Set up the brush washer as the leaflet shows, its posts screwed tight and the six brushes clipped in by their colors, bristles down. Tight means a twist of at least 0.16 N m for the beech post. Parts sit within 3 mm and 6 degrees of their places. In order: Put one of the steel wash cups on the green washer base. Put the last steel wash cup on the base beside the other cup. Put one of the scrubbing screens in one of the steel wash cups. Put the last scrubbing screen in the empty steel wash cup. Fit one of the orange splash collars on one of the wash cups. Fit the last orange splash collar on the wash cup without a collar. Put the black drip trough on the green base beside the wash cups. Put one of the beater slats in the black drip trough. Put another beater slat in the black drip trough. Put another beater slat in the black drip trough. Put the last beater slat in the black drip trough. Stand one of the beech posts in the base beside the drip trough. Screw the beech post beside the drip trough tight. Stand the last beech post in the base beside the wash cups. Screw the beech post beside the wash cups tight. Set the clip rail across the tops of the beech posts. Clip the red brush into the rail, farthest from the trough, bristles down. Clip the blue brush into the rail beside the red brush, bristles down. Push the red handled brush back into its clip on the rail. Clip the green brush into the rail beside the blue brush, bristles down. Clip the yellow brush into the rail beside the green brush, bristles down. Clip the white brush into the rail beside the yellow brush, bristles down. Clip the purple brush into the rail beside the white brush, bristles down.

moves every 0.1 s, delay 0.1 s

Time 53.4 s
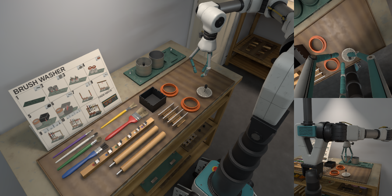C546 R573679467501600496597498474034t500477699i520512700m480511700e647607516

R519528488
R507531494
R501527497
R499518498
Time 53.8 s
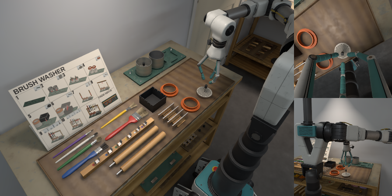C546 R581687462502600496597497474034t500477699i520512700m480511700e653611516

hold
hold
hold
hold
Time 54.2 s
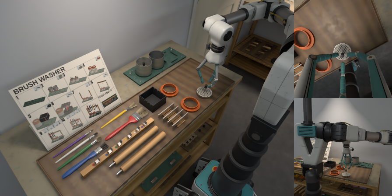C546 R581692462502600496597497474034t500477699i520512700m480511700e652614516

hold
R499501499
R498504499
R497507499
R498510499
R499512499
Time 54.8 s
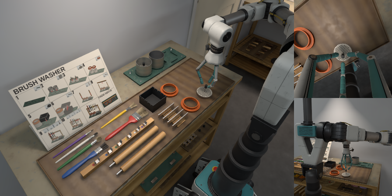C546 R581693462502600496597497474034t500477699i520512700m480511700e652614516

R500513499e504503500
R500511498
R500508499
hold
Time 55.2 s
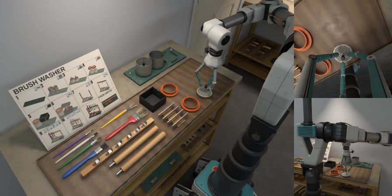C546 R580698462502600496597497474034t500477699i520512700m480511700e652615515

hold
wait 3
Rt500502500i497498499m504498499
Rt500508500i492496499m508495499
R500499498t500512500i489494500m511494500
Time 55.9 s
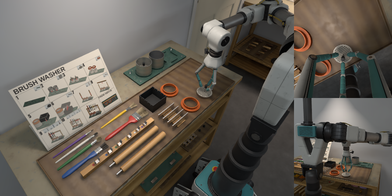C546 R580698462502600496597497474033t500477699i520511700m480511700e652616515

Rt500501500i499500500m501499500
Rt500505499i493496498m507496498
Rt500510497i487493495m514492495
Rt500516495i481489493m519489493
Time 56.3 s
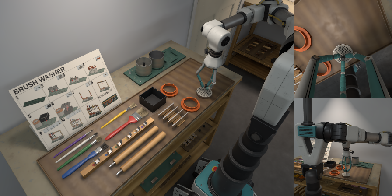C546 R580698462502600496597497474017t500484699i513507699m488507699e652616515

hold
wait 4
R500495499
R500490499
R500482499
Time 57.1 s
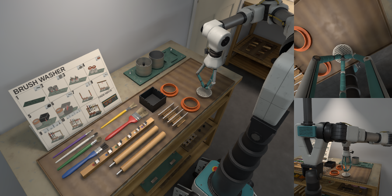C546 R581698462502600496597497474008t500488698i509506698m491505699e652616515

R500476499
R499468499
R496462502
R490462508
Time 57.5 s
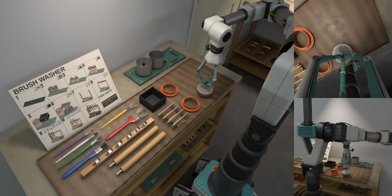C546 R580692462502600496597497474008t500488698i509506698m491505699e652613516

R484466516
R476475526
R469481533e493489501
R464486537
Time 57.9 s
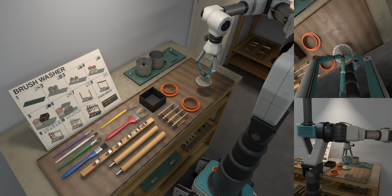C546 R576681467502600496597497474008t500488698i509506698m491505699e651609516

R462488538
R461488537
R462487537
R462488538
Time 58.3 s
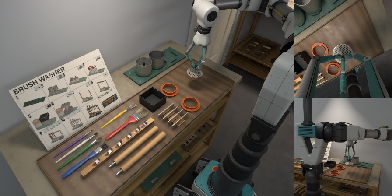C546 R564677479503600495597496474008t500488698i509506698m491505699e645606516

R463489540
R462491539
R462491538
R461492536
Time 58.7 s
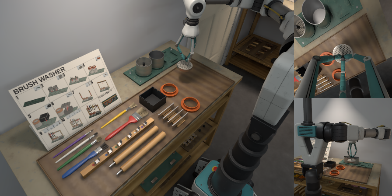C546 R552674492503600495597496474008t500488698i509506698m491505699e638605516

R460493535
R460495535
R461497535501500501500
R461500536
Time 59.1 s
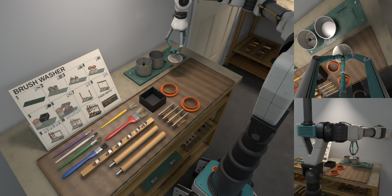C546 R539672504503600495597496474008t500488698i509506698m491505699e627604514

R461503535
R461504533
R464505530
R468503525m517491493
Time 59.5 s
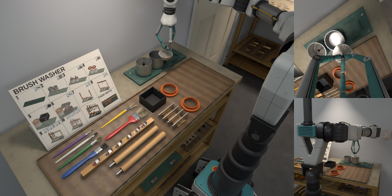C546 R527673515503600495597496474008t500488698i509506698m491505699e615604511

R474502520
R480501514
R485501510
hold
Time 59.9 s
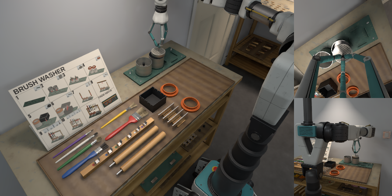C546 R517675523502600495597496474008t500489698i509506698m492505699e605604506

R496499502
hold
hold
hold
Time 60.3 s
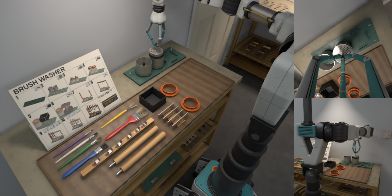C546 R515675525502600495597497474008t500489698i509506698m492505699e602604505

R501499498
R502501498
R502503498
R502505498
R501506498
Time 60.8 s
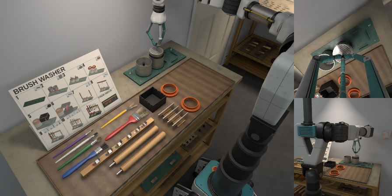C546 R515676525502600496597497474008t500489698i509506698m492505699e603604505

R501506498
R500506498
R500506498
R500506498
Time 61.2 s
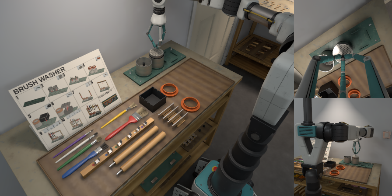C546 R515678524502600496597497474008t500489698i509506698m492505699e603605505

R500507498t500510497i485490494m516490493
R500508499
R500508500
R500508499
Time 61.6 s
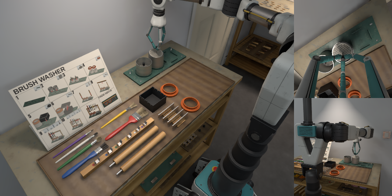C546 R515680524502600496597497474008t500489698i509506698m491505699e603607505

R500507499m518490492
R500507498
R500505498
R500506498
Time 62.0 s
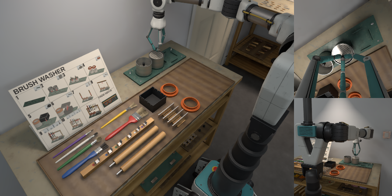C546 R515683525502600496597497474008t500488699i509505698m492505699e603608505

R500507498
R500508498t500511496m516490492
R500507498
R500506498
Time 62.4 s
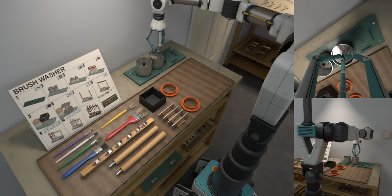C546 R515686524502600496597497474008t500488699i509505698m492504699e602609504

R501506499
R501506499
R501506499
R501506499
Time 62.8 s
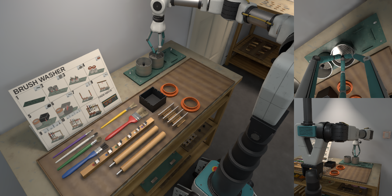C546 R515688524502600496597497474008t500488699i509505698m492504698e602610504

R500506498
R500506498
R501506498
R501506498
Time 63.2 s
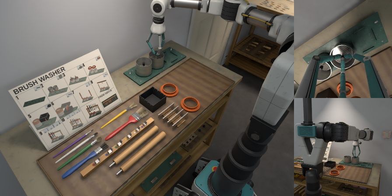C546 R515691525502600496597497474008t500488699i509505698m492504698e602612504

R501506498
R500506498
R499506499
R499506499
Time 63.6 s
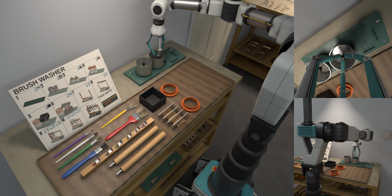C546 R516693524502600496597497474008t500488699i509505698m492504698e602613504

R500505499i484492493m515490493
R501505498
R501504498
R501503498
